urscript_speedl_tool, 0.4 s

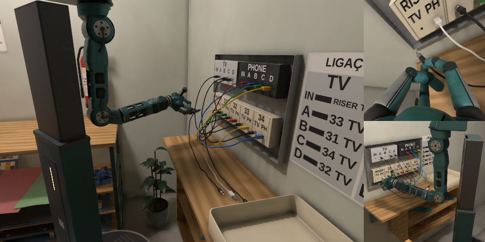R 74 297 1144, 86 44 25, -22 77 -60, 15, tips 0 29 105, 9 5 152, -6 4 151. Base. Camera 493, 0 30 95, 100 -1 0

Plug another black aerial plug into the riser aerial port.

speedl(in_tool([0.056, -0.050, 0.057, -0.65, 0.54, 0.14]), a=5)
rq_move(255)
set_thumb([0.000, 0.000, 0.000])
set_index([0.000, 0.000, 0.000])
set_middle([0.000, 0.000, 0.000])
set_base([0.000, 0.000, 0.000])
